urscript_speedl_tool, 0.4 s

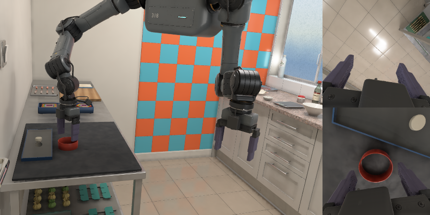R -347 458 1154, 0 100 -1, -76 0 65, 90. L 249 334 825, 0 100 0, -79 0 61, 94. Base. Camera 524, 2 26 97, 100 -9 0

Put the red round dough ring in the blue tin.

speedl(in_tool([-0.004, -0.002, 0.025, -0.02, -0.01, 0.00]), a=5) # right
rq_move(11) # right
speedl(in_tool([0.000, 0.000, 0.000, 0.00, 0.00, 0.00]), a=5) # left
rq_move(0) # left
set_base([0.000, 0.000, 0.000])
